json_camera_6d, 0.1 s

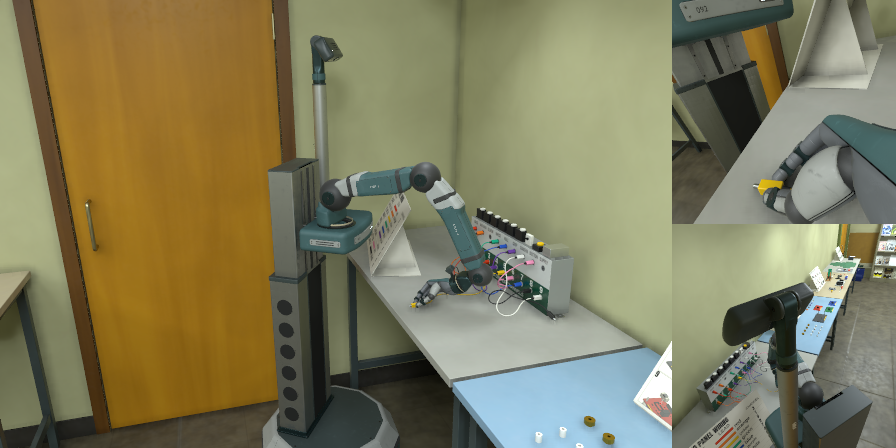R 274 266 1812, -74 67 -2, -22 -20 95, 1, tips 16 34 123, 16 55 124, 6 45 62. Base. Camera 812, -3 -95 -30
{"arm": {"position": [0.274, 0.266, 1.812], "rotation": [-0.637, -0.711, -0.297, -0.218, -0.204, 0.954], "gripper": 0.001, "thumb": [0.016, 0.034, 0.123], "index": [0.016, 0.055, 0.124], "middle": [0.006, 0.045, 0.062]}, "base": [0.000, 0.000, 0.000]}

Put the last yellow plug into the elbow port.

{"arm": {"position": [0.274, 0.267, 1.812], "rotation": [-0.638, -0.711, -0.297, -0.217, -0.204, 0.955], "gripper": 0.000, "thumb": [0.019, 0.058, 0.113], "index": [0.020, 0.032, 0.112], "middle": [0.006, 0.045, 0.062]}, "base": [0.000, 0.000, 0.000]}
